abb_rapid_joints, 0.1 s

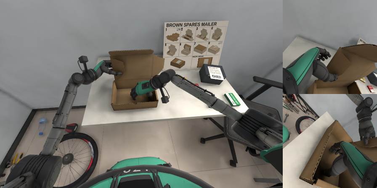R joints 41 35 -53 96 69 -59 -51, 472 -45 18, 18 1 -98, 4 100 2, 70, tips 14 3 124, 20 89 125, 4 88 125, -12 89 122, -28 91 108. L joints 22 14 -10 90 63 -44 29, 602 78 134, 16 -91 -37, -98 -17 0, 68, tips 16 -6 125, 21 -89 126, 4 -89 125, -13 -90 122, -27 -90 109. Torso joints 270. Base. Head -5 48. Camera 117 -7 536, 59 -6 -80, -9 -100 1
T_ROB_R: MoveAbsJ [41.0,34.8,-52.8,95.6,69.1,-58.9,-51.4], vmax, fine, tool0;
T_ROB_R: g_MoveTo 70.5;
T_ROB_R: Set_thumb [13.8,3.2,124.4];
T_ROB_R: Set_index [19.9,89.3,125.5];
T_ROB_R: Set_middle [4.3,88.0,125.4];
T_ROB_R: Set_ring [-12.1,89.4,121.5];
T_ROB_R: Set_little [-27.6,91.4,108.5];
T_ROB_L: MoveAbsJ [21.7,14.2,-9.6,89.5,63.0,-43.6,28.8], vmax, fine, tool0;
T_ROB_L: g_MoveTo 67.9;
T_ROB_L: Set_thumb [15.8,-6.4,124.8];
T_ROB_L: Set_index [21.2,-89.2,125.6];
T_ROB_L: Set_middle [4.1,-89.4,125.0];
T_ROB_L: Set_ring [-12.6,-89.6,121.9];
T_ROB_L: Set_little [-27.4,-90.1,108.9];
Set_torso [270.4];
Set_base [0.0,0.0,0.0];
Set_head [-5.0,47.9];

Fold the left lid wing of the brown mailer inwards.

T_ROB_R: MoveAbsJ [40.4,34.5,-52.9,93.8,70.3,-58.3,-53.7], vmax, fine, tool0;
T_ROB_R: g_MoveTo 55.2;
T_ROB_R: Set_thumb [15.6,13.5,124.4];
T_ROB_R: Set_index [20.6,84.6,125.6];
T_ROB_R: Set_middle [4.3,87.4,125.3];
T_ROB_R: Set_ring [-12.1,89.6,121.5];
T_ROB_R: Set_little [-27.7,91.5,108.5];
T_ROB_L: MoveAbsJ [15.3,18.9,-7.2,99.0,61.9,-46.5,32.0], vmax, fine, tool0;
T_ROB_L: g_MoveTo 63.2;
T_ROB_L: Set_thumb [14.2,-11.4,124.3];
T_ROB_L: Set_index [21.2,-89.1,125.6];
T_ROB_L: Set_middle [4.1,-89.7,125.2];
T_ROB_L: Set_ring [-12.6,-90.4,121.7];
T_ROB_L: Set_little [-27.3,-90.9,108.4];
